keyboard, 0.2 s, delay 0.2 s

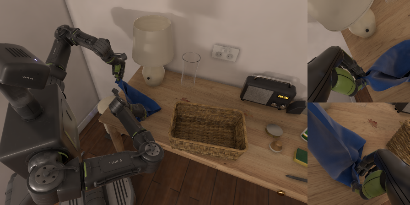R -119 815 654, -14 97 17, 90 5 44, 18, tips 16 33 123, 21 65 124, 4 67 125, -13 65 122, -28 67 109. L -198 636 775, -8 98 -18, -41 -20 -89, 0, tips 15 -32 124, 21 -48 125, 5 -47 125, -13 -47 122, -28 -49 109. Camera 863, -2 73 68, 100 3 0

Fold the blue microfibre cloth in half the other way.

R> z8 L> x1
